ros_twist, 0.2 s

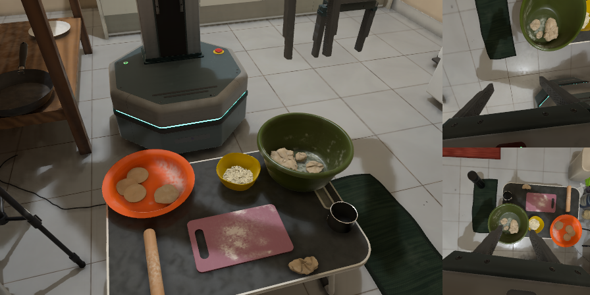R 660 199 627, 22 -2 -97, -10 -99 0, 76. L 470 407 514, 0 0 -100, 0 -100 0, 128. Camera 1256 -159 964, -71 20 -68, 27 96 1

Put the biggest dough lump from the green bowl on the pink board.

right_twist: {linear: {x: 0.001, y: 0.000, z: -0.084}, angular: {x: 0.00, y: 0.00, z: 0.00}}
right_gripper: {position: 0.076}
left_twist: {linear: {x: 0.000, y: 0.000, z: 0.000}, angular: {x: 0.00, y: 0.00, z: 0.00}}
left_gripper: {position: 0.128}
